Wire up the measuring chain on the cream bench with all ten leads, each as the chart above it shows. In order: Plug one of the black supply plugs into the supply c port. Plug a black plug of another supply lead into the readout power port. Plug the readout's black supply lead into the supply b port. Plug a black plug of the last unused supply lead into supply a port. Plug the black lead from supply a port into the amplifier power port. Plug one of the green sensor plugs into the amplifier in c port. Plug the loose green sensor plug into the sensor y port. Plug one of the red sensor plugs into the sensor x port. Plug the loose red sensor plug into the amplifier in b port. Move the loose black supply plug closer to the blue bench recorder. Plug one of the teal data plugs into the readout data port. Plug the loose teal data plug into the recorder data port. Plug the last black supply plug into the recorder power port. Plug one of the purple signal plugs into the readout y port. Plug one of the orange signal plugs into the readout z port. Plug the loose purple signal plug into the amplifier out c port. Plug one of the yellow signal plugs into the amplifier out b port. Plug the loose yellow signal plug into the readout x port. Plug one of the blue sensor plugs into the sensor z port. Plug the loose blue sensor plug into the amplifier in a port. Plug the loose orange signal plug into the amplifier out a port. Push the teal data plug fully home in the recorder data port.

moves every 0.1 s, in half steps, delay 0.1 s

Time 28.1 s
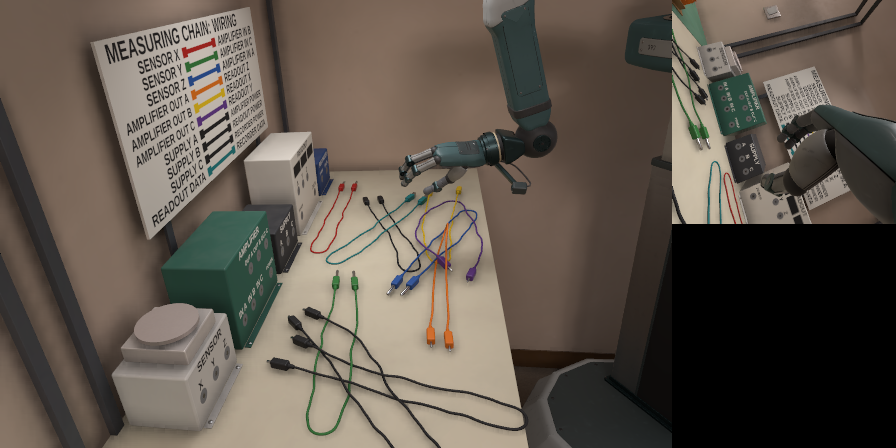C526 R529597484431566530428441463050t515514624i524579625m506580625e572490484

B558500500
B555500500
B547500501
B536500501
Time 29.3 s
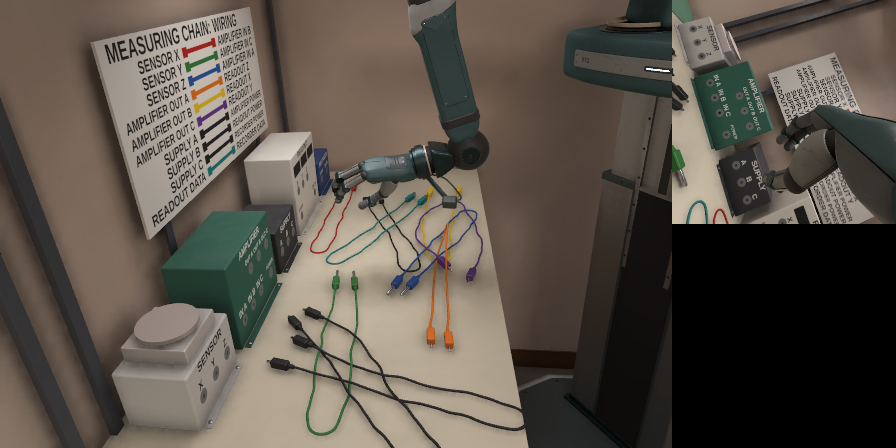C526 R499600483440572534420447472040t515519624i524574625m506575625e540488478

R509530616487530475500
R509532620487530473500i500499500
R510530624487532475500t501514497i499494499m500493498
R512530627485532475500t500504499i500498499m500497499
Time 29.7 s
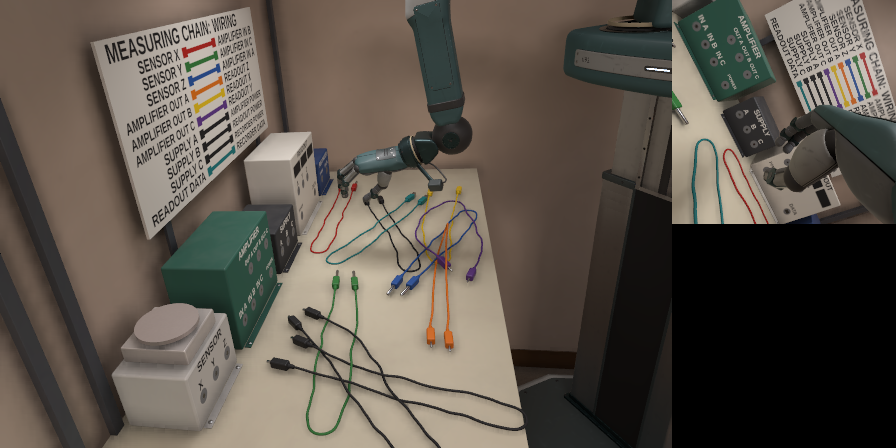C526 R502607508463585537408461496029t516525624i523570625m506569625e544484495

R510532628483532476500t500511498i500493499m500494499
R510532628483530478500t499494502i501503501m500504501
R512530625483530478500
R512530623482528480500
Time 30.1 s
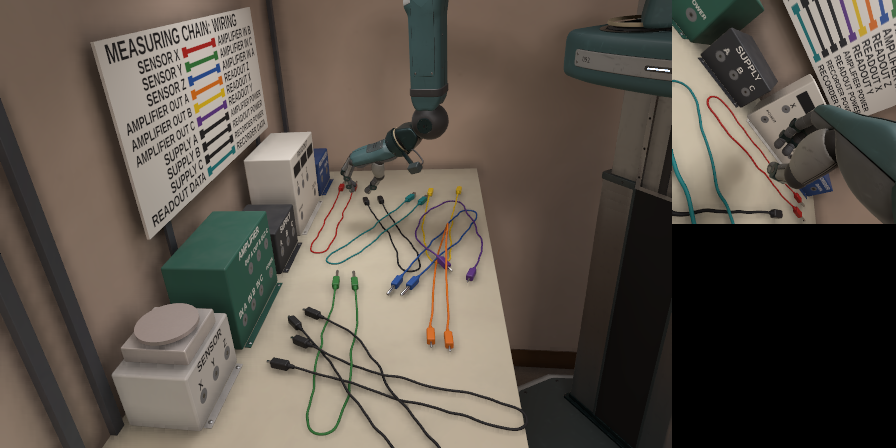C526 R505615535486594532405479522028t515526624i524569625m506569625e551484510

R512530621482528482500
R511532616482526482500
R511536597484520486500
R508538576489516489500
